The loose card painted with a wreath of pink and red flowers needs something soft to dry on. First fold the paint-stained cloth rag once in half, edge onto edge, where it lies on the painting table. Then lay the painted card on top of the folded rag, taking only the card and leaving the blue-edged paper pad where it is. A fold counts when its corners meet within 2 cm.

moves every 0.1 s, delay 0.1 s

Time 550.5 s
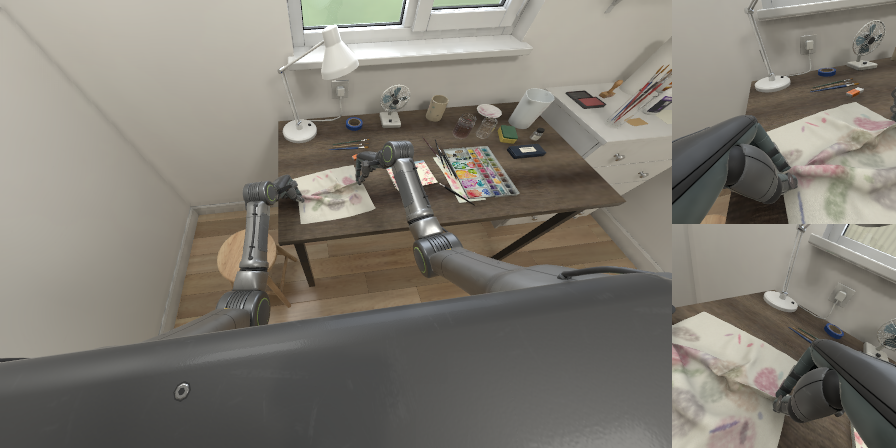C559 R521675405481598492466501594000t517546649i520562650m507554574r488552567l474550560e564639306 L461680387543590510524499403000t521456649i520441649m508448582r489452573l475452566e441648271

R498495502 L499499502m500500496r500499497l500500497
R497490507 L497493507m500500496r499499497l500499497
R494482513 L494483514m500500497r499499497l500499497
R492473521 L492471522t503459480i508538478m500499497
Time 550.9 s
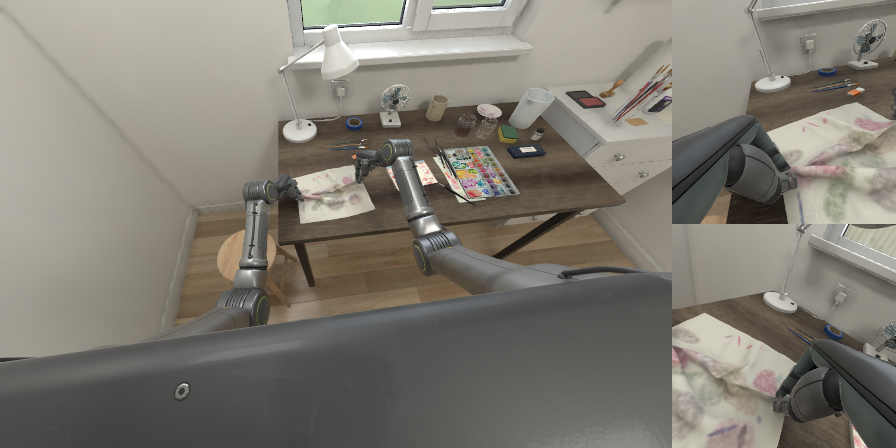C559 R520673406481598492466501594000t517546649i520562650m507554574r488552567l474550560e564638306 L461679388543590510524499403000t521456649i520441649m508448577r488451569l475452563e441647272

R489465528 L489461530t501466485i506531484r500499498l500499498
R486460535 L486454536t500474490i504524489m500499497r500499498l500499498
R485458541 L483450541t500478492i504520491m500499498r500498498
R484457544 L482450543m500499500l500499500
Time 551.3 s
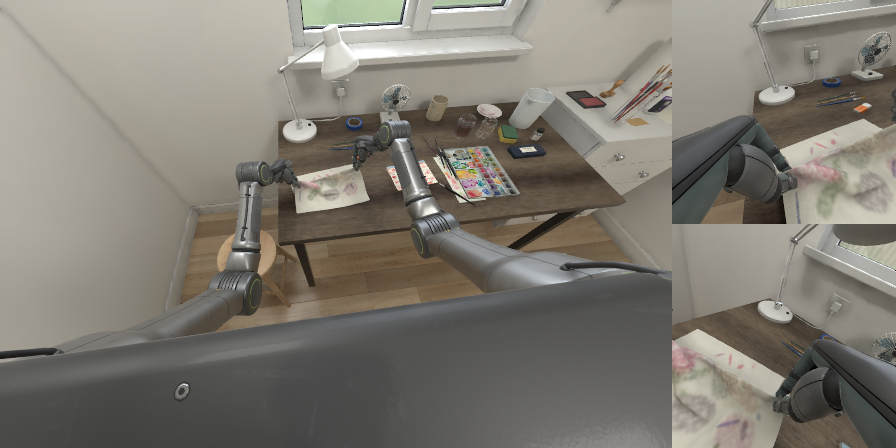C559 R517663416481598492466501594000t517546649i520562650m507554574r488552567l474550560e562631316 L458667398543590510524499403000t521456649i521440649m508446574r488450566l474451560e436643282

R484458546t503526490i504477490 L482450544m500500501
R485461544t503530488i505473488m500499500 L482453542501500500500r500499500
R487467539t504534485i506469485 L484458538
R490473531502501501500t504538483i506466482 L486466530
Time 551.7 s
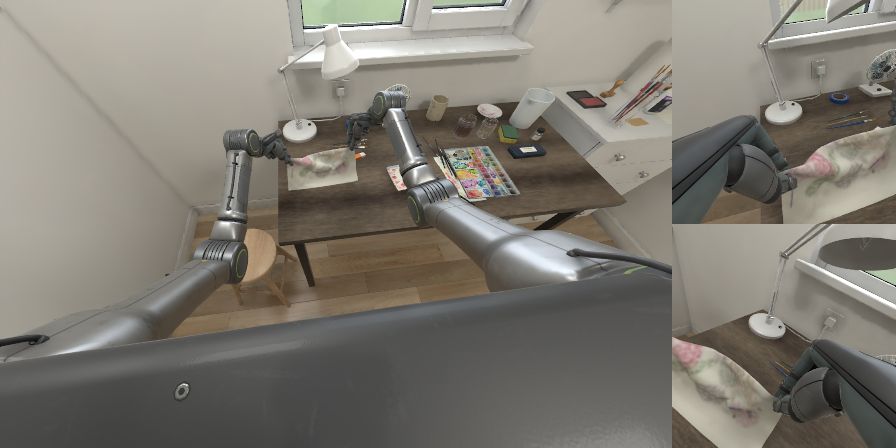C559 R512650431481598491466502594000t517546649i520561650m507554574r488552567l474550560e558616330 L452652412543590510524499403000t520456649i520440649m508446574r488449566l474450560e427631297

R493481522t505542480i507463479 L490475521
R496487514t506545478i508460477 L493483513
R497493506501500500500
R499496502t505540482i507464481r500500499
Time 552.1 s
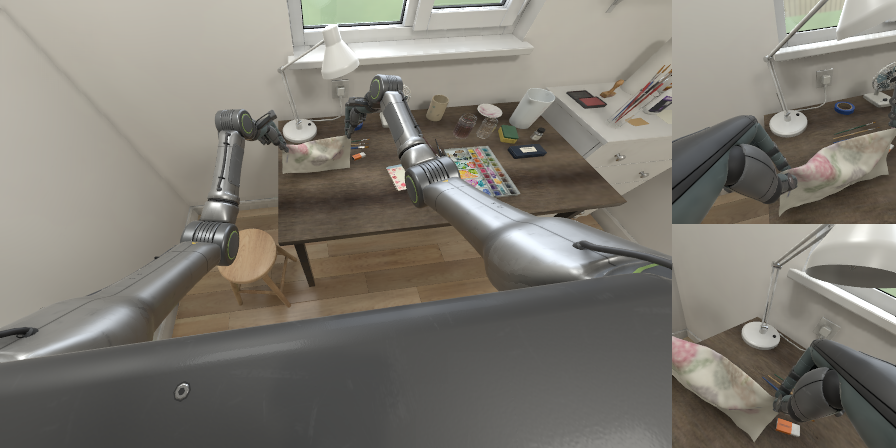C559 R510644438480598492466501594000t517547649i520561649m507553574r488552567l474550560e555605337 L449644419543590510524500403000t520456649i520440649m508446574r488449566l474450560e423623306

Rt505537483i507466482
Rt504531487i505471486l500501499
Rt503524491i504479491m500501499
hold
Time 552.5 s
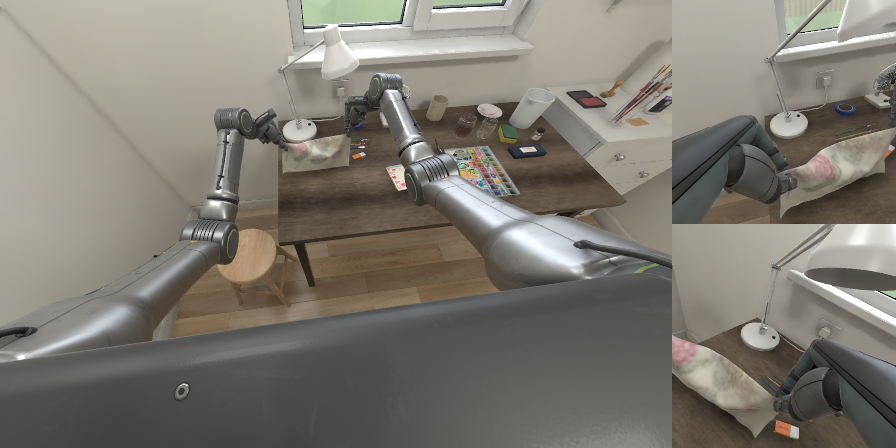C559 R510644439481598493466500594000t517547649i520562650m507553574r488551566l474550560e555604338 L449644419543590510524500403000t520456649i520440649m508446574r488449566l474450560e423622306

Rm501500500l501500501
hold
hold
Rm500500501
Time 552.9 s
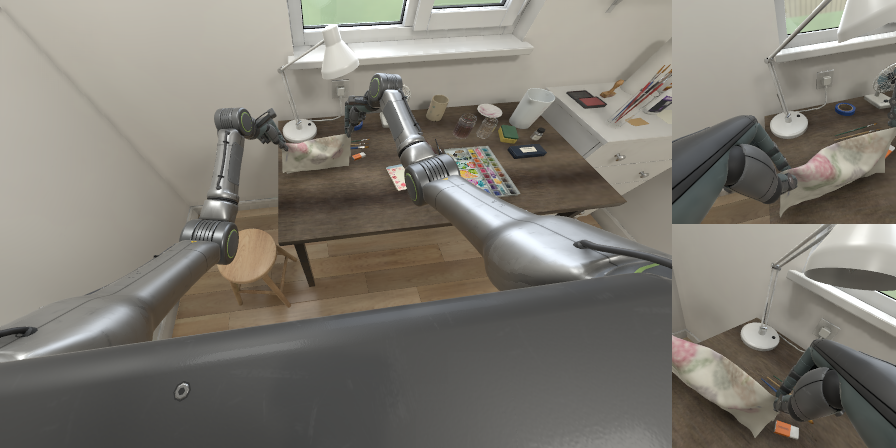C559 R510644439481598493466500594000t517547649i520562650m508554574r488552566l474550560e555604338 L449644419543590510524500403000t520456649i520440649m508446574r488449566l474450560e423622306

hold
hold
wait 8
R501497496501500501500 L501500497501500500500
R502495492503500502500 L502502494503501500500
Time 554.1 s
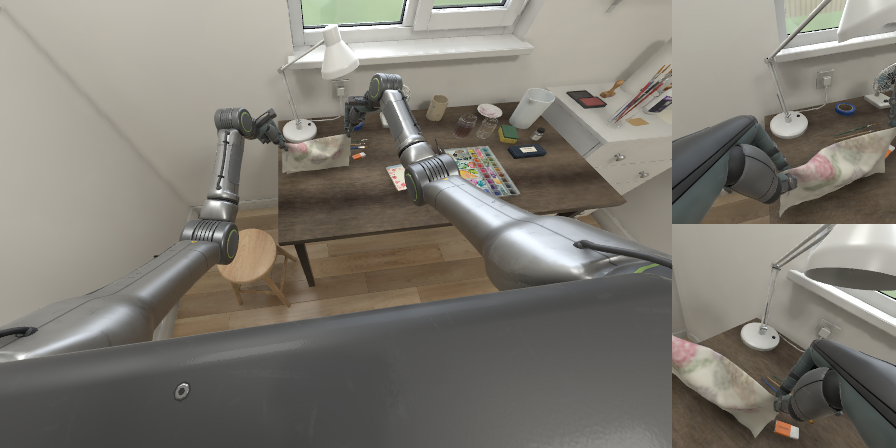C559 R510644439481598493466500594000t517547649i520562650m508554575r488552566l474550560e555604338 L449644419543590510524500403000t520456649i520440649m508446574r488449566l474450560e423622306

R505494486505500503500 L504506487506502499500
R508495479507499505500 L506511480509503499500
R511501471509499506500t504527489i505474489l500499500 L509516472511503499500
R513508464510499507500t505531487i506470486 L511521466512503499500t500476491i504522490r499500500
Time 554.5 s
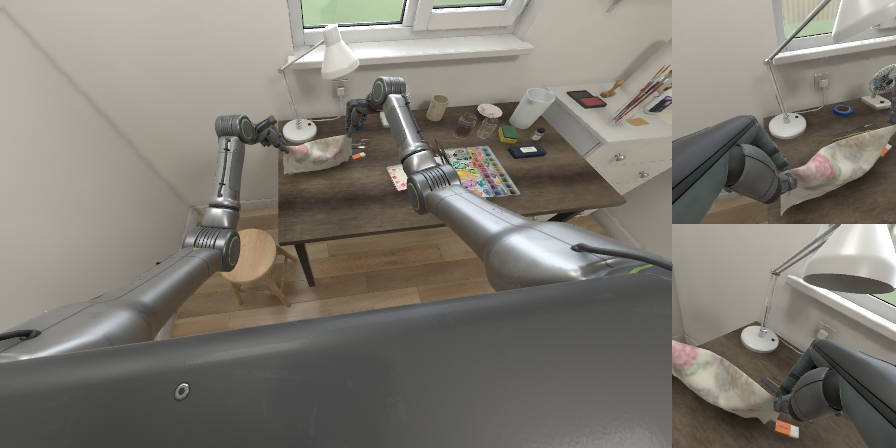C559 R511643436478597497466495594000t517547649i520562650m508554575r488552566l474550560e558610334 L450646417543589514522505403000t520456649i520440649m508446574r488449566l474450560e424627302

R514517461510499507500t505535484i507467483 L512524463512504499500
R515523460510499507500t505539482i507464481 L512526462513504499500t500473489i505526488
R515528460510498508500t506543479i508461478 L512526463513504499500t501469487i506530485
R514531461510498508500t506544478i508460477 L512527464513504499500t501465484i506534482
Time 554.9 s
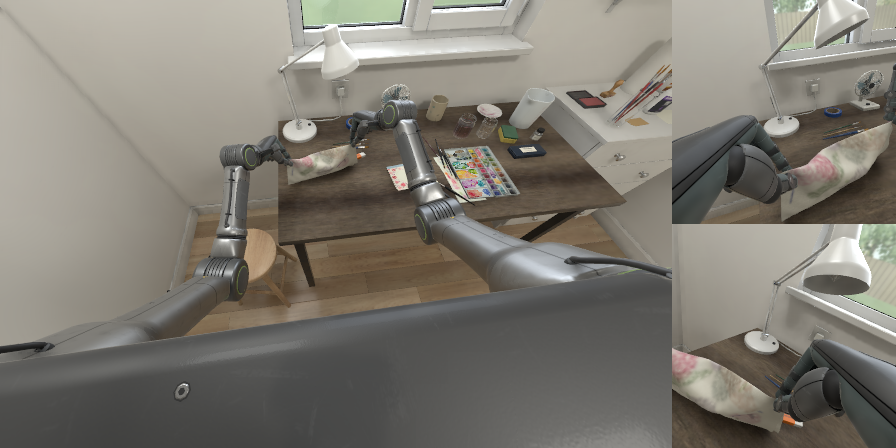C559 R515647425471595508466482592000t517547649i520561649m508554575r488552566l474550560e565627320 L453653406544586525518518403000t521456649i520440649m508446574r488449566l473450560e428639287

R514533462510499508500 L511526465513504499500t502462482i508537480
R514534463510499508500 L511526465513504499500t502465485i507533483
R513535463511499508500 L510526465513504499500t501466485i506532483
R513534464511499508500 L510526466513504498500t502465484i507533482
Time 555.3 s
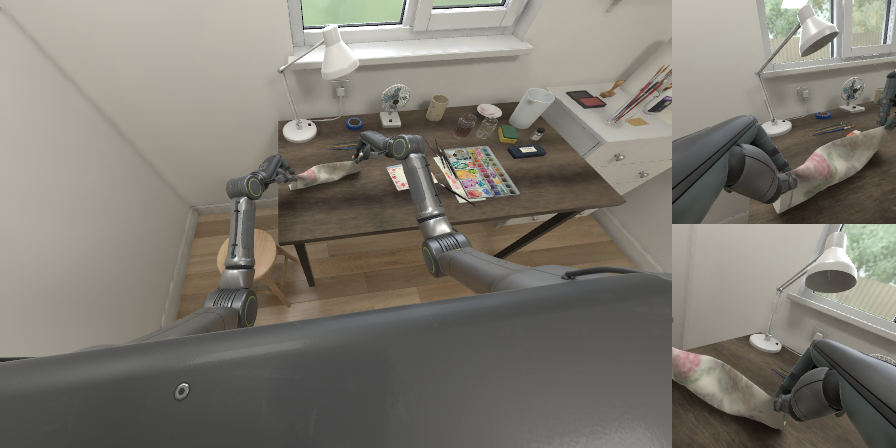C559 R519657414463591519466468589000t517548649i520561649m508554575r488552566l474550560e571640303 L457662396546581535514532406000t521456649i520441649m508446574r488449566l473450560e434649270

R513534465511499507500 L510526467512503498500t502461482i508536480
R513532466510499507500 L509525468512503498500t502458479i508540476
R511529469510499508500 L509523471513504499500
R510525472510498508500 L508521474513504499500
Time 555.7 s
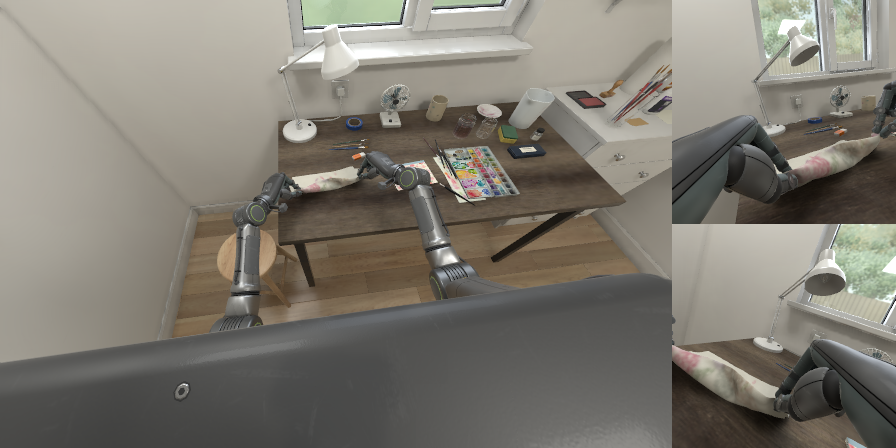C559 R523668403455585529468455583000t517548649i520561649m508554575r488552566l474550560e575649286 L461670386549575544511545411000t521456649i520440649m508446574r488449566l473450560e439654255

R508521477510498507500 L506517479512504499500
R507518482510499507500 L504514483511503499500
R505513487508500505500 L502510487509503499500t501465484i507534482
R504508491505500504500 L501506491507502499500t500472489i505527488m500499499r500499499l500500499
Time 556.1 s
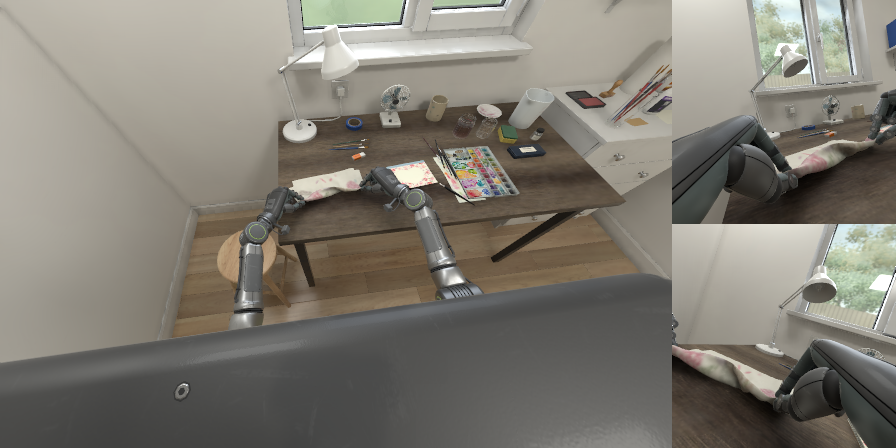C559 R525675396448577537471443577000t517548649i520561649m508554575r488552566l474550560e578652275 L463676379551568552507557418000t521456649i520440649m508446574r488449566l473450560e441656246

R502504495503500502500t506541480i508462479 L500503495t499478492i504520491
Rt505537483i506465482
Rt504530488i505472487m500500498l500501499 Li504520492m500501501l501500500
Rt504523491i504479491 Lr500500501l501500501
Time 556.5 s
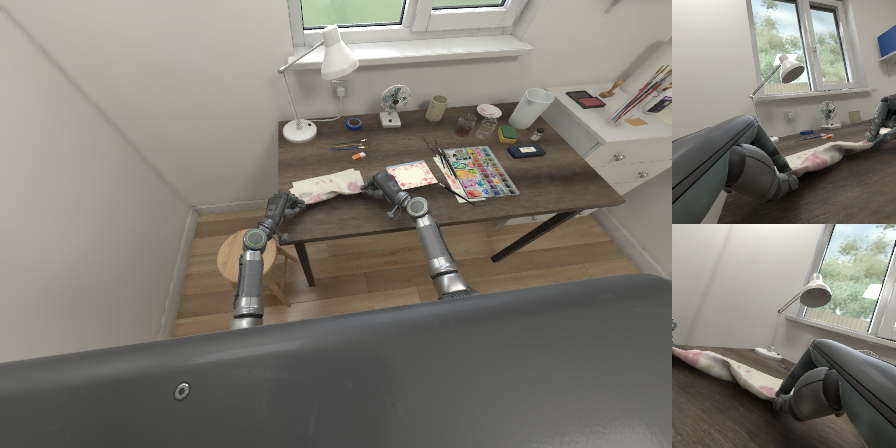C559 R526677394446573541473439574000t516548649i520561650m508554575r488552566l474550560e578653272 L464678377553565555507561421000t521457649i520441649m508445573r488448565l473450559e440656244

Rm500500499l501500500 Lt499477492
Rt504524491m500500501
hold
R500499498 L500499498
R502499495 L500499495
R503499493 L501499492
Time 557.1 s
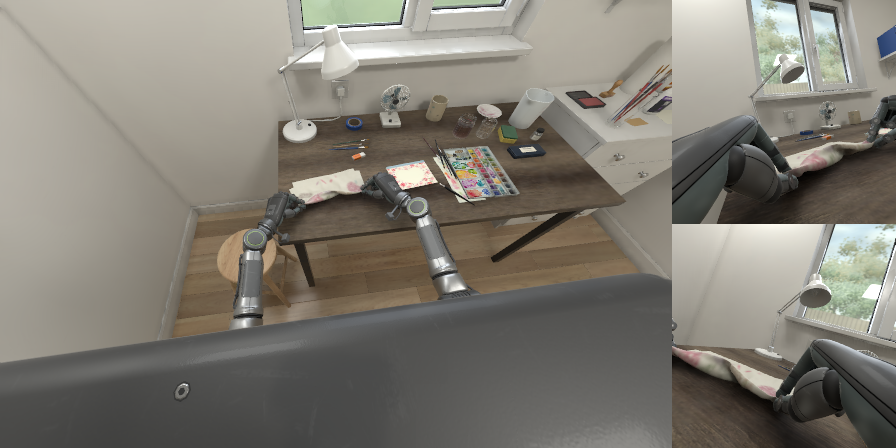C559 R526677394446573541473438574000t516547649i520562650m508554574r488552566l474550560e578653272 L464678377553565555507561421000t521457649i520441649m508446574r488448566l473450560e440656244

R504498491 L501499490
R504498491t504523492m500500501r500500501l500500501 L502499490t499477492i504520492
Rt503514495i502487495m500499504r500498503l501499503 Lt499485495i502511496m500501504r500502503l501501502
Rt502499498i500502499m499497509r500498504l501498504 Lt498498498i499493501m500501507r500502504l501503506
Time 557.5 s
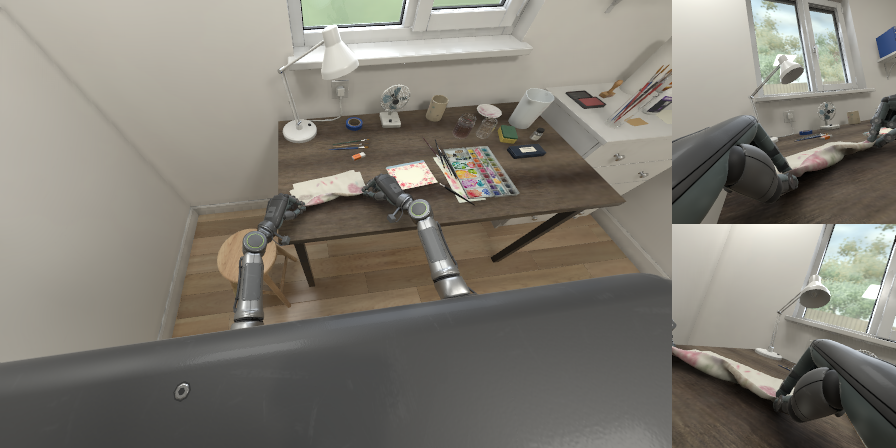C559 R527677392446573541473438574000t516547649i520562650m508554574r488551566l474550560e579654269 L464678375553565555506562421000t521457649i520441649m508446574r488448566l473450560e441656242

Rt501490499i498514500m499500509r500498506l501498506 Lt497506499i498483502m500503510r500503510l502504507
R500499499t502489499i499513499m500500507r500499505 Lt497506499i497479501m500501509l501502507
Ri499511500m500500503 Lm500500507
Rt500497500i499503500m500500503r500500502l500500502 Li500497499m500500503r500500503l500500502
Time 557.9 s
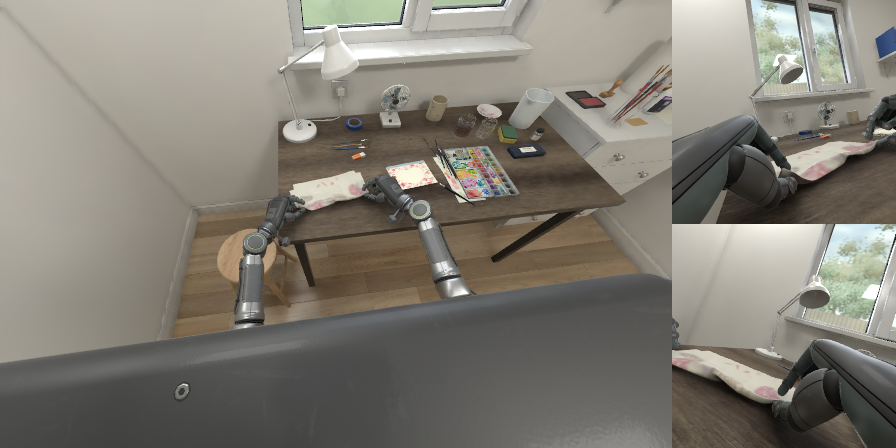C559 R528677391446573541473439574005t517540648i519572649m507553584r488549573l474547566e580654269 L464678374553565555507561421005t518461648i518428651m508449585r488452576l475454568e442656241

Rr500500502l500500502 Lm500500501l500500502
Ri500499500m500500502r500500502l500500502 L499499499i501504499
Rr500500502l500500502
Rr500500502 Lt500501500i500501500
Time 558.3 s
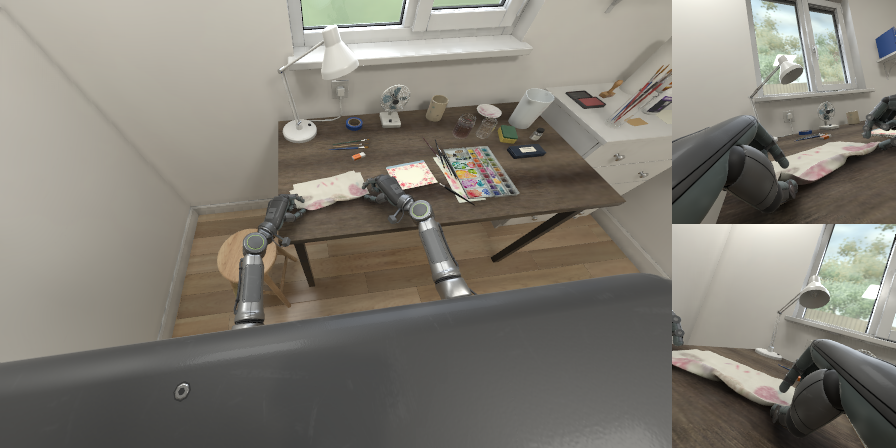C559 R528677391446573541473438574009t518536648i518575649m508552588r488549576l474547569e580654269 L464678374553565555507561421008t518463648i519425649m508449588r488452579l474454571e442656241

Rr500500502
Rr500499502l501499501
hold
Rt500499500i499501500 Lt500502501
R501499499t500496500i499504500 L499499498t500506501i499496500
R503498499t501499500i500501500 L498498497t500503501i500499500
R507497499t500496500i500503500 L494498494t499506500i499497500
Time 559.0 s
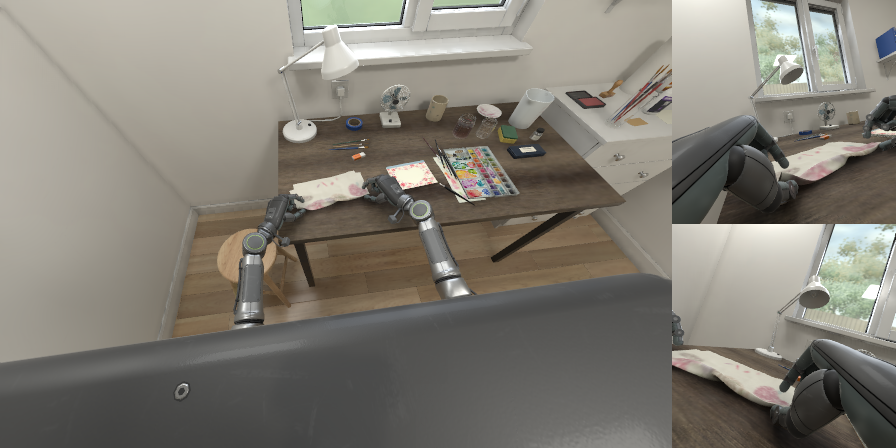C559 R528677391446573541473438574012t518535648i518577649m508552588r488548579l475546571e580654269 L464677374553565555507562421011t518464648i518424649m508449588r488452579l474454571e442656241

R512496499t500497500i500501500 L491497491t499506500
R518492500499499499500t500495500i500504500 L485493488499501501500t499507500i500497500
R523489503498497496500t500498500 L480490487497503504500i500498500
R524484509496493492500t500497500i500504500 L475485490493506507500t499505500i500497500
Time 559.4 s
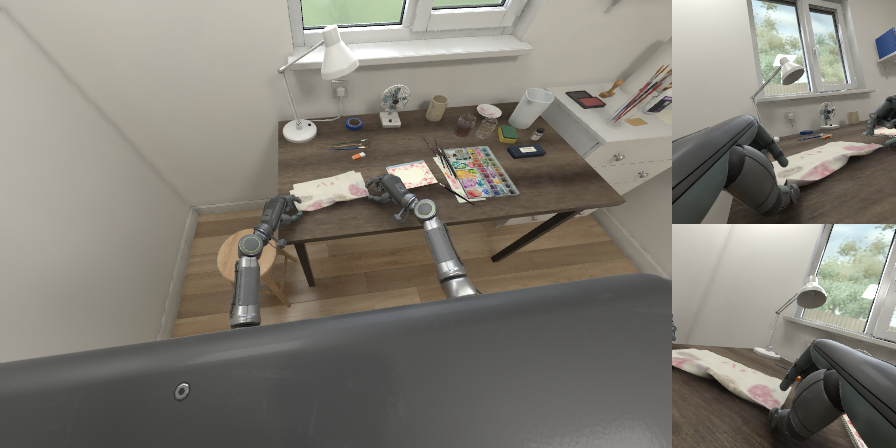C559 R532676391446574540472439574017t518531648i518579649m508552588r488548579l475546571e583653269 L461676371553565554506561421018t518470648i518421649m508449588r488452579l474454571e440657239

R523479517493490488500t500495500i499506500 L472480497489508510500t500503500i500494500
R516476527492488484500t500492500i499509500 L471477508487509513500t501505500i500492500
R508476534491487483500t500493500 L473476519485510515500t501505500i500492500
R497478537491487482500i500504500 L479478529485510515500t500504500
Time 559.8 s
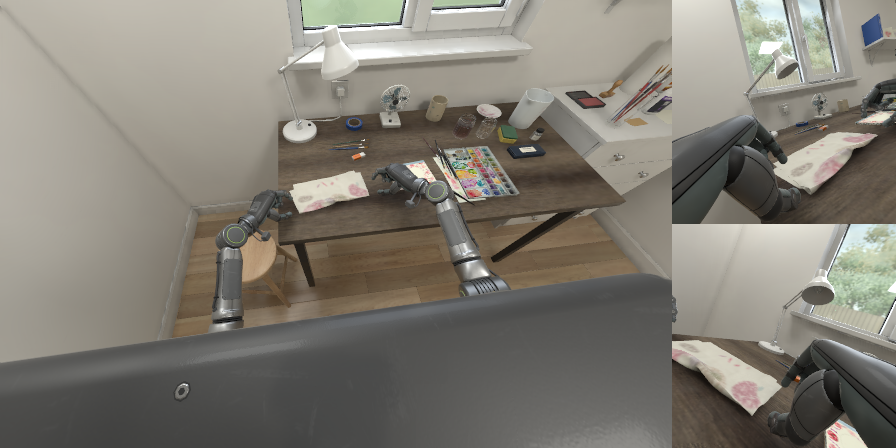C559 R539671397452583529456449574028t518525648i518588649m508552588r488548579l475546571e592648279 L452671371549577542492552415026t518475648i518414649m508449588r488452579l474454571e430657242

R488482538491487482500 L486481536485510515500
R480486537491487482500 L493486540485510515500
R473491535491486482500 L499490542485510515500
R470496532491486482500 L505496541485510516500
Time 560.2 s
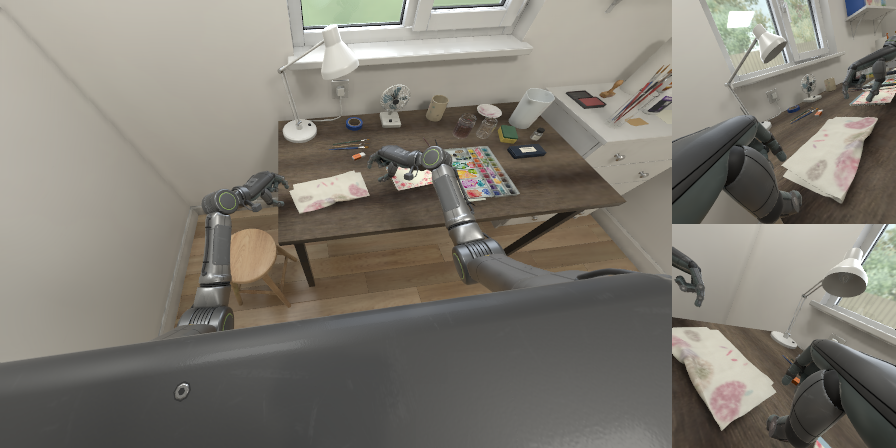C559 R536666409467593514437467570031t518522648i518590649m508552588r488548579l475546571e589638300 L448666381539589522474534409031t518478648i518411649m508449588r488452579l474454571e419651262

R468500527491486482500 L509500538485510516500
R469503521491486482500 L512503532485510516500
R472505515491487482500 L513505527486510515500
R476506509492487482500 L513506520486510514500
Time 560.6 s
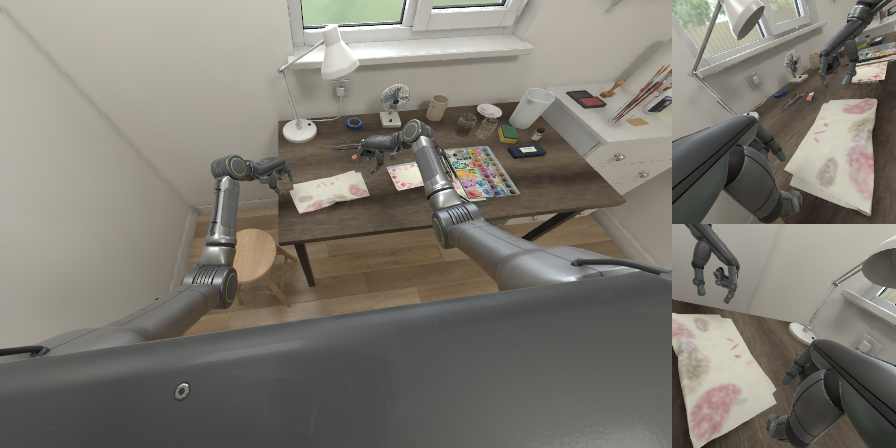C559 R527668417484599500422488561031t518522648i518590649m508552588r488548579l475546571e576626319 L450668392524597502460512409031t518478648i518411649m508449588r488452579l474454571e420640284

R480506505493488484500 L512506515488509513500
R486505502494491488500 L509505509491507511500
R490503500496494492500 L507504505494505507500
R495502498
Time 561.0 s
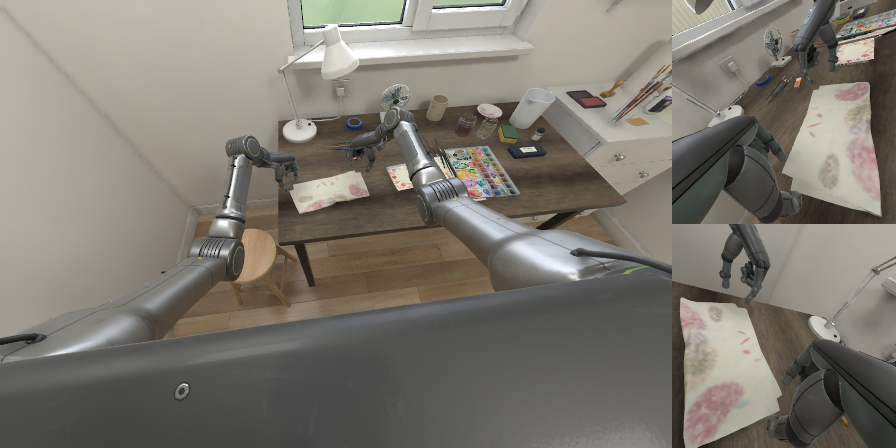C559 R522670418501600490414506551031t518522648i518590649m508552588r488548579l475546571e564615330 L453670397510599487451494413031t518478648i518411649m508449588r488452579l474454571e425630298

hold
hold
hold
R500499499501501500500t500501500 Lt500498500i500501500
R501499498500504501500t500505500i500496500 L501499500502503501500t500494500i500505500
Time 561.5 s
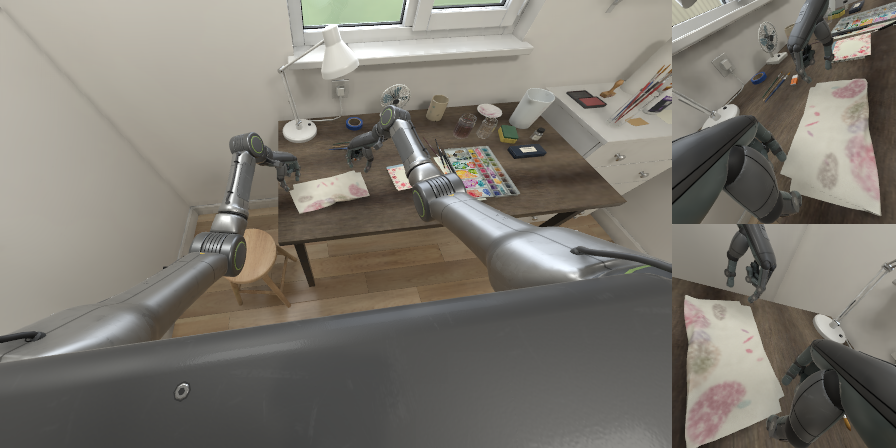C559 R521671418504599489414509550031t518522648i518590649m508552588r488548579l475546571e561613332 L454671397508599485450491414031t518478648i518411649m508449588r488452579l474454571e427628301

R502499497500508502500i500495500 L502500501503507502500t500494500i500506500
R504499495500513503500t500504500i500495500 L505500503505512502500t500499500i500502500
R506500494500518504500t501500500i500499500 L507500505507516503500t501490498i501510498m500500499r500500499l501500499
R508503492499522504500t501509498i501490498m500500499r500500498l500500499 L510501508509519504500t500499500i500502500m499499500r500501500l501500500
